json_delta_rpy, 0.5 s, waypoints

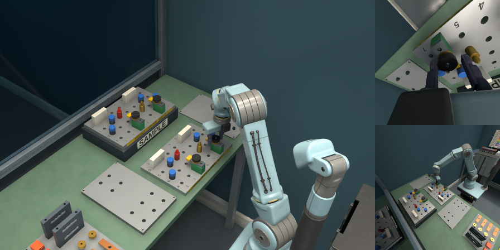R 442 -276 945, 0 0 -100, 43 90 0, 43. Base. Camera -135 823 2070, 42 -63 -66, -81 -58 4

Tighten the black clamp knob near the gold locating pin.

{"arm": {"position": {"x": -7.9, "y": -7.4, "z": 20.8}, "rotation": {"roll": -0.1, "pitch": 0.1, "yaw": -0.4}}, "base": {"forward": 0.0, "left": 0.6, "turn_left": 0.0}}
